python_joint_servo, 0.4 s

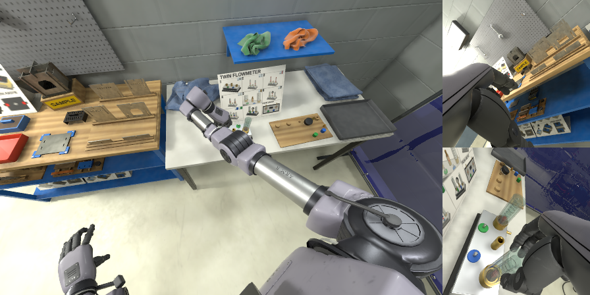R joints 59 -1 23 -26 -110 135, 593 -353 957, 0 -1 -100, -73 -69 0, 35, tips 16 21 125, 23 71 125, 5 71 125, -12 43 56, -28 40 51. L joints -21 21 136 2 -49 14, 434 322 1017, 48 6 -88, -88 8 -47, 96, tips 15 12 123, 26 -105 124, 5 -106 125, -16 -106 122, -40 -102 103. Torso joints 520. Base. Head -39 62. Camera 210 -40 1614, 36 -29 -88, -63 -78 0
right.servo_j([1.037, -0.016, 0.407, -0.460, -1.918, 2.348])
right.gripper.move(0.035)
right.move_thumb(0.016, 0.021, 0.125)
right.move_index(0.023, 0.071, 0.125)
right.move_middle(0.005, 0.071, 0.125)
right.move_ring(-0.012, 0.043, 0.056)
right.move_little(-0.028, 0.040, 0.051)
left.servo_j([-0.370, 0.364, 2.370, 0.027, -0.855, 0.243])
left.gripper.move(0.096)
left.move_thumb(0.015, 0.012, 0.123)
left.move_index(0.026, -0.105, 0.124)
left.move_middle(0.005, -0.106, 0.125)
left.move_ring(-0.016, -0.106, 0.122)
left.move_little(-0.040, -0.102, 0.103)
torso.move(0.520)
base.move(0.000, 0.000, 0.000)
head.move(-0.679, 1.084)

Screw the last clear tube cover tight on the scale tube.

right.servo_j([0.735, -0.048, 0.951, -0.685, -1.812, 1.695])
right.gripper.move(0.041)
right.move_thumb(0.015, 0.019, 0.124)
right.move_index(0.023, 0.075, 0.125)
right.move_middle(0.005, 0.075, 0.125)
right.move_little(-0.027, 0.039, 0.051)
